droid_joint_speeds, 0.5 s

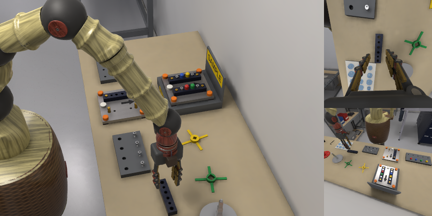R joints 21 18 35 95 0 32 60, 529 -193 107, 0 0 -100, 99 15 0, 52. Torso joints 269. Base. Camera 308 -1055 1298, 17 70 -69, 97 -23 0

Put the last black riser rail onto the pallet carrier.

[0.01, 0.10, 0.05, -0.05, 0.02, -0.09, 0.12, 0.61, 0.000, 0.000, 0.000, 0.000]
